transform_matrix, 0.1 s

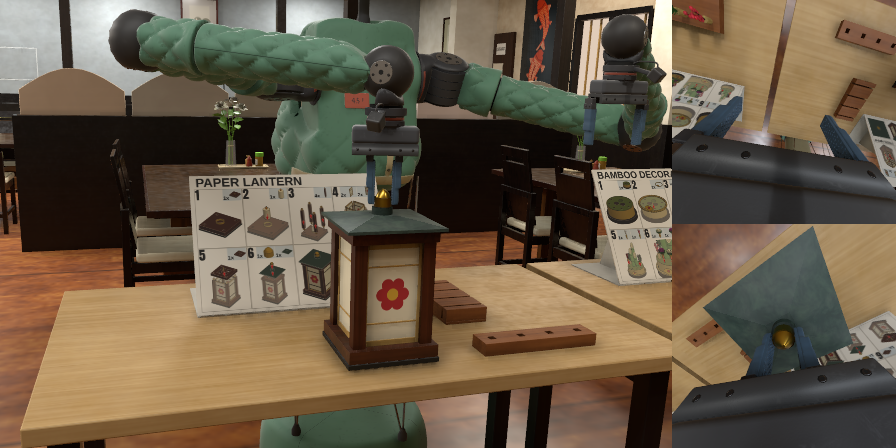R 807 -215 279, 0 1 -100, -33 -95 -1, 29. L 687 346 366, 0 0 -100, 0 -100 0, 110. Base. Camera 1858 -632 473, -93 30 -21, 30 95 3
right matrix: 0.945 -0.327 0.001 0.807 -0.327 -0.945 0.006 -0.215 -0.001 -0.006 -1.000 0.279; gripper: 0.029
left matrix: 1.000 -0.001 -0.002 0.687 -0.001 -1.000 -0.001 0.346 -0.002 0.001 -1.000 0.366; gripper: 0.110
base: 0.000 0.000 0.000

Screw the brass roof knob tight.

right matrix: 0.668 -0.744 -0.005 0.807 -0.744 -0.668 0.000 -0.215 -0.004 0.003 -1.000 0.279; gripper: 0.000
left matrix: 1.000 -0.001 -0.002 0.687 -0.001 -1.000 -0.002 0.346 -0.002 0.002 -1.000 0.366
